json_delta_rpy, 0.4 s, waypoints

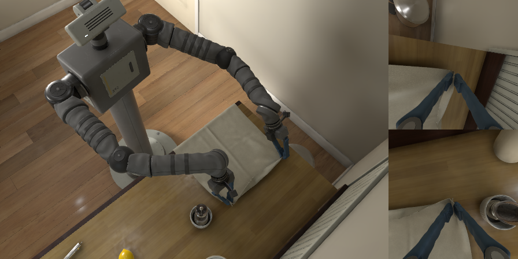R 761 -66 60, 38 -6 -92, -14 -99 0, 2. L 822 256 60, 60 -8 -80, 79 -11 61, 2. Camera 892 -400 1315, -32 34 -88, 75 66 -1

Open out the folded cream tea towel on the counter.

{"right": {"position": {"x": 66.0, "y": -7.9, "z": -14.2}, "rotation": {"roll": -2.9, "pitch": -20.2, "yaw": 0.3}, "grip": 0.03}, "left": {"position": {"x": 65.8, "y": -8.2, "z": -13.5}, "rotation": {"roll": -3.2, "pitch": -21.3, "yaw": 0.5}}}
